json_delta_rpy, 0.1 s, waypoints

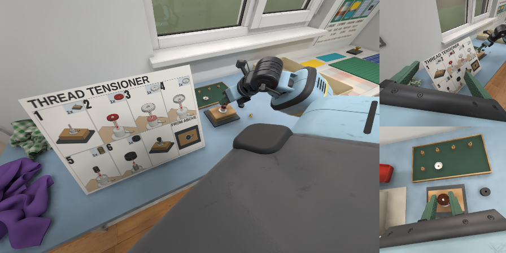R 426 -460 854, 56 -12 -82, -20 -98 0, 28. L 420 148 1109, 59 -76 -28, -79 -47 -38, 110. Base. Head -42 50. Camera 201 -50 1202, 48 -43 -76, -67 -74 0

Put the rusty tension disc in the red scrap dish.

{"right": {"position": {"x": -0.2, "y": 0.0, "z": -15.4}, "rotation": {"roll": 0.6, "pitch": 1.3, "yaw": -0.1}, "grip": 0.17}, "left": {"position": {"x": 1.3, "y": -1.2, "z": -0.3}, "rotation": {"roll": 0.1, "pitch": 0.1, "yaw": 0.0}}, "base": {"forward": 0.1, "left": 0.0, "turn_left": 0.0}, "head": {"pan": 1.1, "tilt": 0.2}}
